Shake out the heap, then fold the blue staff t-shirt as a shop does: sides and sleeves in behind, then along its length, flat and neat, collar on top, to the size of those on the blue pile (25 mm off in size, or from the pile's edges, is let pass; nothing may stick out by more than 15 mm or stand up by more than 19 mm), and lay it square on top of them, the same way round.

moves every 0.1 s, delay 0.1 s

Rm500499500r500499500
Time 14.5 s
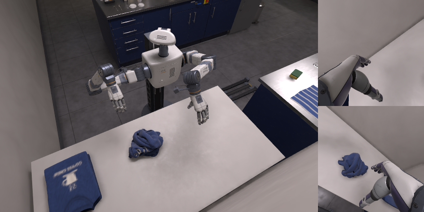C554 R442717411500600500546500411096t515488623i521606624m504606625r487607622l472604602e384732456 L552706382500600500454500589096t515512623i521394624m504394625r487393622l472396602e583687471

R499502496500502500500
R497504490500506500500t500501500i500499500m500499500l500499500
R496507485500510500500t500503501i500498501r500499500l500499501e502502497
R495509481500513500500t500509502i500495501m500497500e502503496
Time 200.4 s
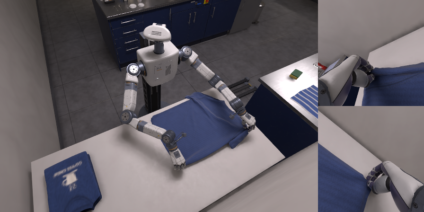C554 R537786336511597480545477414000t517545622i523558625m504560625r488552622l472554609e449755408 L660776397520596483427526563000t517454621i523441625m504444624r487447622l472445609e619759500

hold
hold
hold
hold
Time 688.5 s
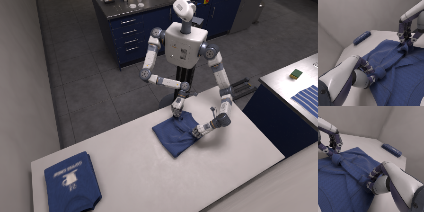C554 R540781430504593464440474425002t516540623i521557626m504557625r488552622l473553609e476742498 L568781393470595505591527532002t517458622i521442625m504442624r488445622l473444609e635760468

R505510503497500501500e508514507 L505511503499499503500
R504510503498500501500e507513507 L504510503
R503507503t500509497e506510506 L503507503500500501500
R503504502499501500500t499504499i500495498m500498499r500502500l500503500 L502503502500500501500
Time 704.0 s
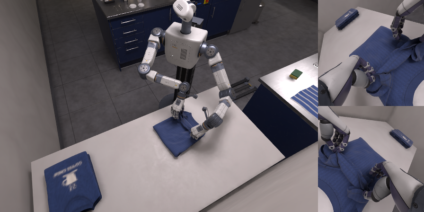C554 R542776428517598494438506421056t515511624i521583625m504583625r487583622l472585609e475724490 L566779391509598518594486531000t516459623i522444626m504444625r488450622l473448610e629749453

R503504501t500497500i500503500m500503500r500503500l500502500
R503506501499501501500
R503507500499501501500t500497500i500503500m500503500r500503500l501502500e506508501
R502508500499501501500t500498500
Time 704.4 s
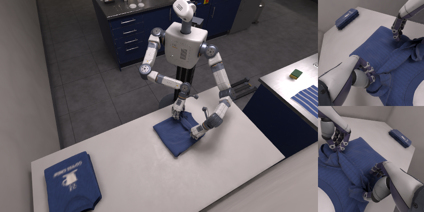C554 R543778429516598492437504422063t515508624i521586625m504586625r487586622l472588609e476725490 L566779391509598518594486531000t516459623i522444626m504444625r488450622l473448610e629749453

R502509500499501501500t500497500i500502500m500503500r500503500l500502499
R502509499498501501500
R502510499499501501500i500501500m500501500e506510502
R502507500e504510503
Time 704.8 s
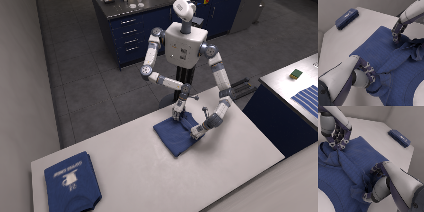C554 R544781428514598490436502423068t515505624i521588625m504589625r487589622l473588610e478728490 L566779391509598518594486531000t516459623i522444626m504445625r488450622l473448610e629748453

R501503500500501500500
hold
hold
hold
R500500501t500504500i500498500m500499500r500493500l500498499
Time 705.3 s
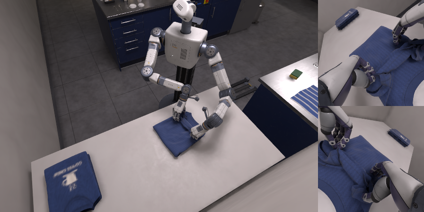C554 R544782428514599490435502424069t515505624i521588625m504589625r487589622l473587610e480730491 L566779391509598518594486531000t516459623i522444626m504445625r488450622l473448610e629748453

R501500501t500509500i500495500m500498500
R501500501t500503500i500498500m500499500l500497499
R502500501t500506500i500496500m500497500r500497500l499498500
R502500502t500501500i500497500m500495500r500499500l499500500
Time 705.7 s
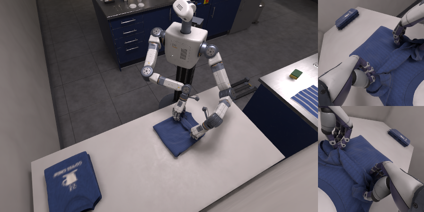C554 R544782429514599490435502424061t515511624i521585625m504587625r487583622l473584609e480730491 L566779391509598518594486531000t516459623i522444626m504445625r488450622l473448610e629748453

R502500502t500503500i500495500m500495500r500498500l500498500
R502501501m500495500r500498500
R502501501t500502500i500499500m500499500r500496500l500496500
Rt500507500i500497500m500499500r500496500l500496500
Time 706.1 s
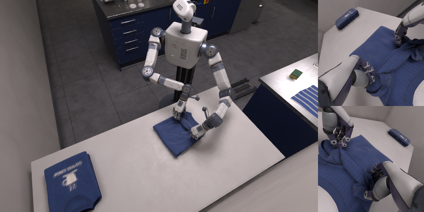C554 R545783429514599490435502424052t515514624i521580625m504581625r487580622l473582609e480731491 L566779391509598518594486531000t516459623i522444626m504445625r488450622l473448610e629748453

R501500501t500504500i500495500m500495500r500496500l500496500
R502500501t500504500r500497500
R502500501t500503500i500495500m500495500r500496500l500496500
R502500501t500503500m500495500
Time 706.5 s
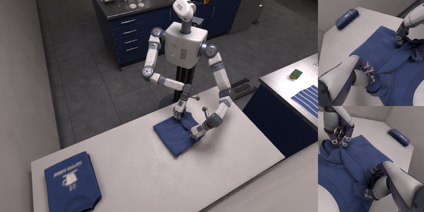C554 R546783430514599490435502424044t515518624i521576625m504577625r487576622l472578609e481731491 L566779391509598518594486531000t516459623i522444626m504445625r488450622l473448610e629748453

R502500501t500504500m500499500r500495500l500496500
R502500501499499500500t500510498i500495499m500497499r500495500l500496500
R501500501t501514497i500492499m500496499r500496500l500496500
R501501501500500500500t501512497r500497500l500496500
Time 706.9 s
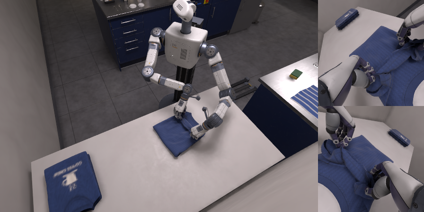C554 R546783430514598489435501424030t515527623i521570625m504573625r487569622l472572609e481731491 L566779391509598518594486531000t516459623i522444626m504445625r488450622l473448610e629748453

R501501501t501508498i500495499m500496499r500497500l500496500
R502500501t500505499i500496499m500496500r500497500l500496500
R501500501r500497500
R501500501t500502500i500497500m500497500r500497500l500498500
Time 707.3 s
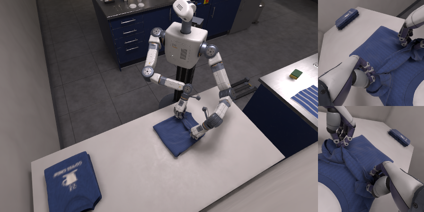C554 R547783431514598490435501424013t516537621i521563624m504568624r487566622l472567609e481731491 L566779391509598518594486531000t516459623i522444626m504445625r488450622l473448610e629748453

R501500501t500503500i500497500m500497500r500497500l500498500
R501500501i500497500l500497500
R502501501t500503500i500497500m500498500r500497500l500497500e501506502
Rt500503500i500497500m500497500r500497500l500497500e501506502
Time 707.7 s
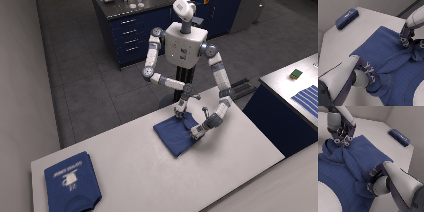C554 R547783431514598490435501424007t516540621i521560624m504564624r487562622l472564609e481731491 L566779391509598518594486531000t516459623i522444626m504445625r488450622l473448610e629748453

Rr500497500
Rt500503499i500497499m500497499r500497500l500497500
Rt500504499i500496499m500497499
R501500500r500498500
Rm500498500l501499500
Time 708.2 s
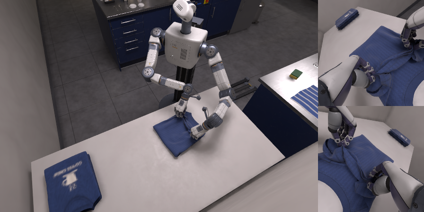C554 R547783431514598490435501424002t516542621i521558624m504561624r487558622l472560609e482733491 L566779391509598518594486531000t516459623i522444626m504445625r488450622l473448610e629749453

R501501501t500504499m500498500r500499500l501498500
Ri500496499r500499500
Rt500505499m500498500r500499500
Ri499495499r500499500
Rt500505498m500497499r500499500l500499500
Rt500506498i500494498m500496499r500498500l500498500
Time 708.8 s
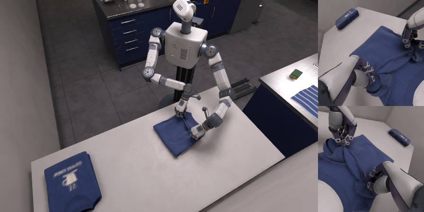C554 R548783431514598490435501424002t516542622i521558625m504560625r487556622l473558609e482733492 L566779391509598518594486531000t516459623i522444626m504445625r488450622l473448610e629749453

hold
Ri500494498
Rr500499500
hold
Rt500507497i499493498
hold
Rm500497499
hold
R500499500500500499500 L502500501
R500498500500499499500l500499500 L503500502
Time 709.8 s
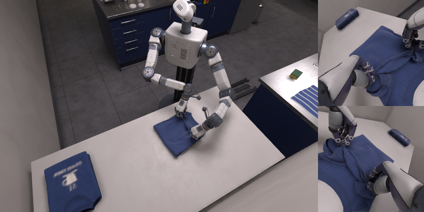C554 R548783431514598490435501424001t516541622i520557625m504558625r487554622l473556609e482733492 L566779391509598518594486531000t516459623i522444626m504445625r488450622l473448610e629749453

R500497500501499499500 L505500503500500499500
R499497499501499499500 L505500504
R499497499501499498500 L505500504
R499496500 L505500504
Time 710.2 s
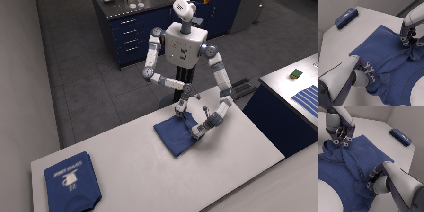C554 R548782431516598491436503423001t516541622i520557625m504558625r487554622l473555609e481733492 L568779392510598518594485531000t516459623i522444626m504445625r488450622l473448610e630749454

R499496500501499498500 L506500504501500499500
R499496499501499498500 L507500505
R499496499501499498500 L506500505
R500496500500499498500 L506500504500500499500
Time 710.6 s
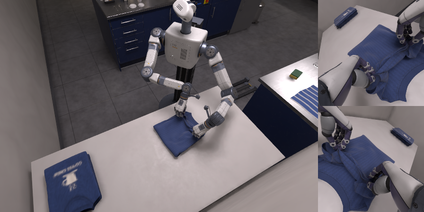C554 R547781431519598492438506422001t516541622i520557625m504558625r487554622l473555609e480732492 L571779394511598519594484531000t516459623i522444626m504445625r488450622l473448610e633748455

R500497500500499498500 L505500504
R499497500501499498500 L505500504
R499497500501499499500 L504500503
R499498500501499499500 L503500502
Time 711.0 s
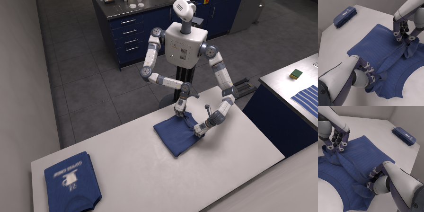C554 R547779431521597493439508421001t516541622i520557625m504558625r487554622l473555609e478732492 L573779396511598519594483531000t516459623i522444626m504445625r488450622l473448610e635748456

L502500501
hold
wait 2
R501501500 L501500501500501499500
R501503500 L501501501
